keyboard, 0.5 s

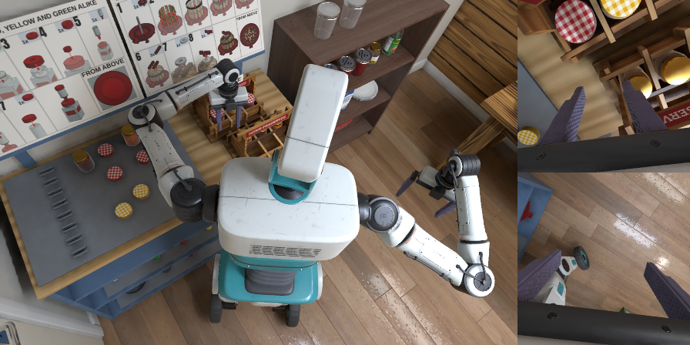R 620 1047 476, 0 100 0, 84 0 -54, 128. L -30 1093 796, 2 100 -8, 97 0 24, 57. Base. Camera 2054, 7 88 48, 100 -8 0

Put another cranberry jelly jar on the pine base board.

L> a94 r6 s19 i17 q7 j5 z4
